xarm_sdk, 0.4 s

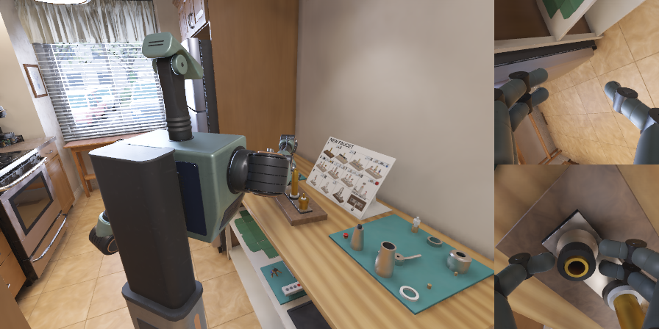R 682 -120 926, 0 0 -100, -1 -100 0, 41, tips 0 -30 130, 12 29 130, -12 29 131. L 458 328 800, 69 13 -72, -71 -8 -70, 60, tips 0 39 145, 12 -38 147, -12 -38 146. Base. Camera -434 -426 1498, 84 40 -37, 42 -91 -5
right.set_servo_cartesian([682.3, -119.6, 926.0, -179.9, 0.3, -0.6])
right.set_gripper_position(279)
right.move_thumb(0.0, -29.7, 129.6)
right.move_index(11.5, 28.7, 130.5)
right.move_middle(-11.5, 29.1, 130.7)
left.set_servo_cartesian([458.3, 327.6, 799.7, -135.8, 1.9, -81.6])
left.set_gripper_position(406)
left.move_thumb(0.0, 39.1, 145.3)
left.move_index(11.5, -38.0, 146.8)
left.move_middle(-11.5, -38.4, 146.4)
base.move(0.0, 0.0, 0.0)

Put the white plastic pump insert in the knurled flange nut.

right.set_servo_cartesian([680.6, -119.1, 962.6, -179.9, -0.4, 5.4])
right.move_thumb(0.0, -30.3, 129.8)
right.move_index(11.5, 29.5, 130.4)
right.move_middle(-11.5, 29.6, 130.4)
left.set_servo_cartesian([458.4, 327.6, 799.6, -135.8, 1.9, -81.6])
left.move_thumb(0.0, 39.4, 145.3)
left.move_index(11.5, -38.3, 146.7)
left.move_middle(-11.5, -38.3, 146.4)
base.move(0.0, -0.1, 0.0)
